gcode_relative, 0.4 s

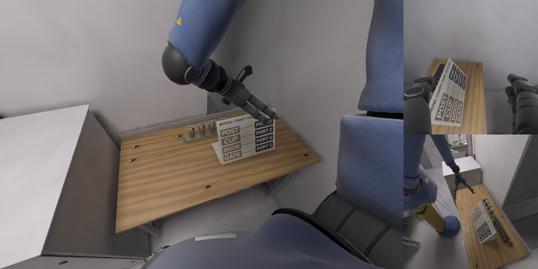R 522 -348 511, 8 -81 -59, -100 -9 -1, 152, tips 0 -92 177, 15 90 178, -15 90 178. Base. Head -15 48. Camera 132 -24 849, 64 -17 -75, -26 -97 0

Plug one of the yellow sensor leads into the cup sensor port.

G91 G1 X38.6 Y-31.9 Z-28.7 A10.2 B2.1 C-1.3 S127.7
M100 (thumb) 0.0 14.7 -0.6
M100 (index) 0.0 -16.2 -0.6
M100 (middle) 0.0 -16.2 -0.6
